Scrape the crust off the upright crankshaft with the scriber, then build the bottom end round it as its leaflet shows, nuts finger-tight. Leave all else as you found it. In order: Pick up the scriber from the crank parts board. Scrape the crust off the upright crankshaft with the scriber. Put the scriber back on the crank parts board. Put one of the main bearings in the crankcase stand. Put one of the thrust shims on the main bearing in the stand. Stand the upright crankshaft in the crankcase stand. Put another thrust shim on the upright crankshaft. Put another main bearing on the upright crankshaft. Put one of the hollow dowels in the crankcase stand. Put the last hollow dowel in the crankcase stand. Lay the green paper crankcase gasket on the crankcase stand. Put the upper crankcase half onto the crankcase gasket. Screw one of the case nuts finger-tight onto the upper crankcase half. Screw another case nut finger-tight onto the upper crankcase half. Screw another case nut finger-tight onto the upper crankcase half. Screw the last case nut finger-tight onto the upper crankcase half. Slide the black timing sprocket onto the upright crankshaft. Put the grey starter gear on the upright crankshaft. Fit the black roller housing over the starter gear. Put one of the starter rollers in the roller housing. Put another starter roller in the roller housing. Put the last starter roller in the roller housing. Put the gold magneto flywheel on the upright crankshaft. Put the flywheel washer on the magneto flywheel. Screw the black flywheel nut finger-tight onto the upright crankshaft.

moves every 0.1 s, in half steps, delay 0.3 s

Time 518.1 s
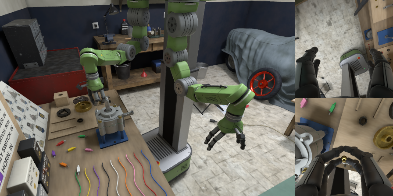C531 R431623444500600500429500571000t519495646i518506645m482512646r482488646e467574513 L585642384500600500400500497126t518574647i518426647m482426647r482574647e551602449

R510468423498480500500
R507498448498488502500
R505522474
R503524494
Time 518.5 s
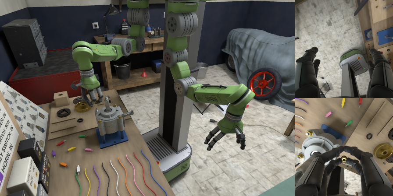C531 R432612426500600501417500556000t519495646i518506645m482512646r482488646e463562497 L585642384500600500400500497126t518574647i518426647m482426647r482574647e551602449

R502508502
hold
hold
hold
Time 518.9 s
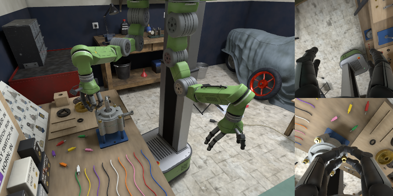C531 R433614420500600500415500553000t519495646i518506645m482512646r482488646e463560491 L585642384500600500400500497126t518574647i518426647m482426647r482574647e551602449

R500502502
R500504502
R502510502
R501516504
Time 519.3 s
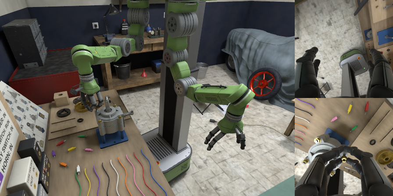C531 R433614420500600500415500553000t519495646i518506645m482512646r482488646e463561491 L585642384500600500400500497126t518574647i518426647m482426647r482574647e551602449

R501520504
R501520504
R500510502
Rt500509496i500488494
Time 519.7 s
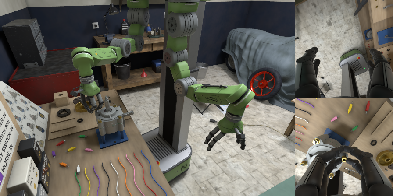C531 R433617420500600500415500553000t519495646i518506645m482512646r482488646e463562491 L585642384500600500400500497126t518574647i518426647m482426647r482574647e551602449

hold
hold
R499506504500504500500t500508496i500490495m500488495r500512495
R499506504500514500500t500503498i500496498m500493498r500507498
R495506507500548500500t500497500i500503501m500499501r500501501
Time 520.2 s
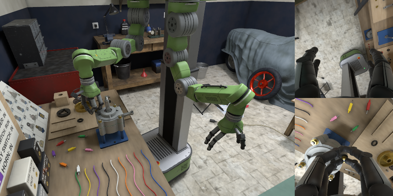C531 R433618420500600500415500553000t519495646i518504645m482509645r482491645e463563491 L585642384500600500400500497126t518574647i518426647m482426647r482574647e551602449

R492506513500584500500t500496501i500505502m500500502r500499502
R491506517500604500500
R494504519500610500500i500503501r500502500
R496502520500610500500t500499500
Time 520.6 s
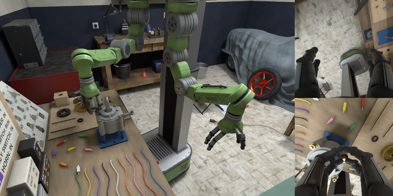C531 R432618421500600500430500571000t519492646i518506645m482510646r482490646e462563491 L585642384500600500400500497126t518574647i518426647m482426647r482574647e551602449

R500502520500608500500
R502500521500608500500m500497499
R507500520500608500500m500496499r500503499
R509502518502610500500m500496498r500504499
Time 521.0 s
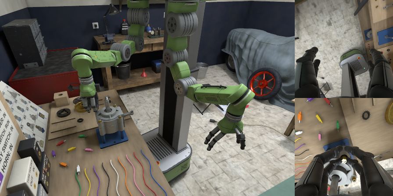C531 R431619424500600500500500600003t519490647i518509647m482512648r482489647e462569493 L585642384500600500400500497126t518574647i518426647m482426647r482574647e551602449

R512502514502608500500m500495498r500505498
R514500513502608500500m500494498r500506498
R516500511500608500500r500507498
R517502507500608500500m500495498r500505499
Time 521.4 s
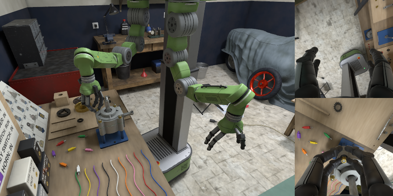C531 R432619427500600500570500571004t519490647i518510647m482513648r482487648e463574496 L585642384500600500400500497126t518574647i518426647m482426647r482574647e551602449

R518502503500608498500r500504499
R518502501502608498500m500498499r500503499
R517502497502602498500m500498500
R511506498502566500500m500498500r500502499
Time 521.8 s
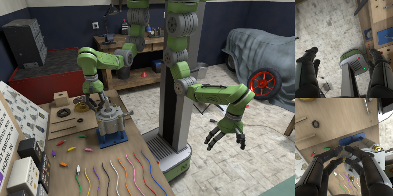C531 R435619428500600499600501502004t519490647i518510647m482509646r482489647e464578497 L585642384500600500400500497126t518574647i518426647m482426647r482574647e551602449

R502506498
Rm500499500
hold
Rr500502500
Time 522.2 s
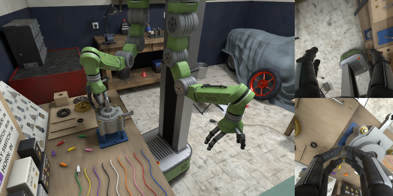C531 R438619428500600499584500446004t519490647i518510647m482510647r482488647e465581496 L585642384500600500400500497126t518574647i518426647m482426647r482574647e551602449

Ri500501500m500500499
R500502502t500494500i500506500m500506500r500496500
Ri500506500
R500504502500500500500m500505500
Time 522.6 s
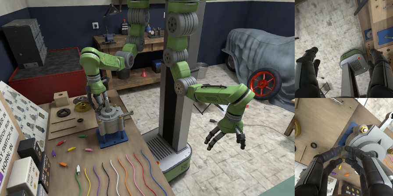C531 R438619428500600500584500446004t519490647i518510647m482510647r482488647e465581496 L585642384500600500400500497126t518574647i518426647m482426647r482574647e551602449

hold
Rr500499500
hold
R499504506502472500500
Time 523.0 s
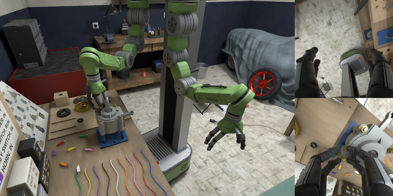C531 R438619428500600499584499446015t519484647i518515646m482515646r482485647e465581496 L585642384500600500400500497126t518574647i518426647m482426647r482574647e551602449

R492504509502430500500
R488504510502400500500
R488504512502390502500
R486504508500388502500
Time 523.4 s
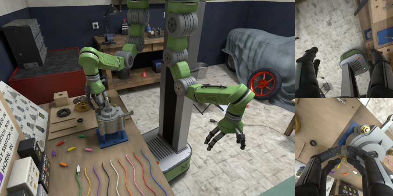C531 R437619427500600499590499457015t519484647i518515646m482516646r482484647e465581496 L585642384500600500400500497126t518574647i518426647m482426647r482574647e551602449

R485504503500388502500
R483500495500388502500
R486498489500388502500
R490496488500390502500
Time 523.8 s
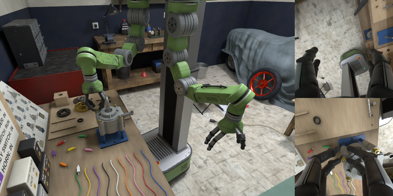C531 R434619428501600499595500532016t519484647i518516646m482515646r482484647e464578497 L585642384500600500400500497126t518574647i518426647m482426647r482574647e551602449

R494496487500392502500
R496496487498390500500
R499494486498390500500
R500496488498392500500
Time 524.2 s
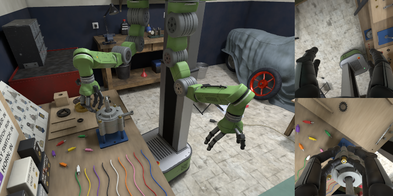C531 R431619426500600500543500590016t519484647i518516646m482516646r482484647e462573495 L585642384500600500400500497126t518574647i518426647m482426647r482574647e551602449

R504496487498392502500
R508498489498392502500
R512498490498392500500
R511498494500418500500
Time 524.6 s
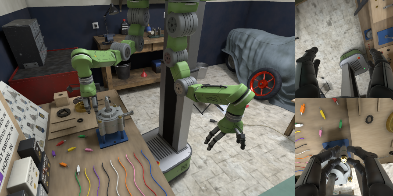C531 R431619422500600500466500594016t519484647i518516646m482516646r482484647e462567493 L585642384500600500400500497126t518574647i518426647m482426647r482574647e551602449

R506498499500460500500
hold
hold
Rt500501500
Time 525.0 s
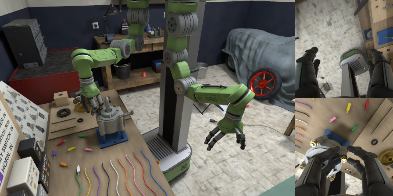C531 R433618420500600500416500554016t519484647i518516646m482516646r482485646e462564491 L585642384500600500400500497126t518574647i518426647m482426647r482574647e551602449

Rt500506500i500495500m500496500r500505500
hold
Ri500495500m500495500r500505500
Rt500503499i500497499m500497499r500503499
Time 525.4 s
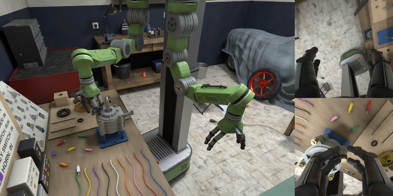C531 R433618420500600500415500553015t519485647i518515646m482516646r482484646e462563491 L585642384500600500400500497126t518574647i518426647m482426647r482574647e551602449

Rt500507497i500490496m500490496r500510496
Rt499500500i500499500m500498500r500502500
R502498502500502500500t500498501m500498501
R499498504500506500500
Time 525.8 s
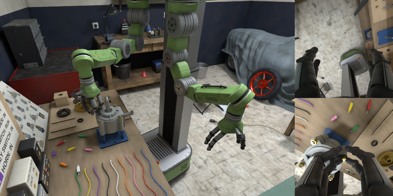C531 R433619420500600500415500553003t519491646i518510646m482512646r482489646e462563491 L585642384500600500400500497126t518574647i518426647m482426647r482574647e551602449

R497498508500532500500
R492498513500572500500m500497499
R491500515500598500500r500503499
R493500517500608502500m500496498
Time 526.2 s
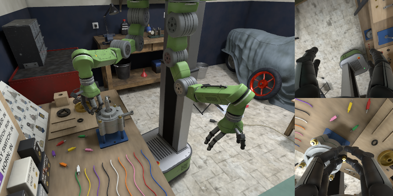C531 R433619420500600500417500556002t518491647i518509646m482511647r482489647e462563491 L585642384500600500400500497126t518574647i518426647m482426647r482574647e551602449

R494498519500608502500m500495498r500504499
R498500520500608500500r500505498
R501500518500608500500m500494498r500506498
R503500519500608500500r500507498
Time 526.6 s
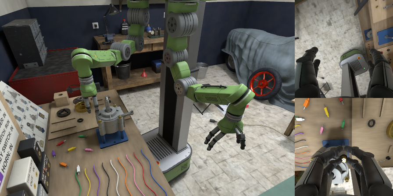C531 R431618423500600500473500596002t519491647i518509646m482512648r482488648e462567493 L585642384500600500400500497126t518574647i518426647m482426647r482574647e551602449

R507500520500608500500m500493498r500508498
R509498516500608498500r500509497
R514498515502608498500m500492497
R514500513502608500500r500510496
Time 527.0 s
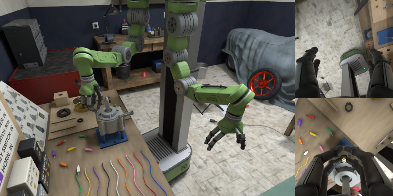C531 R432619426500600499548501588002t519491647i518509646m482512648r482487648e462573495 L585642384500600500400500497126t518574647i518426647m482426647r482574647e551602449

R517500509502608500500m500491496
R517498507500606500500r500511496
R518498503500608498500m500490496r500511496
R516498499500608498500m500489496r500511495e505504493
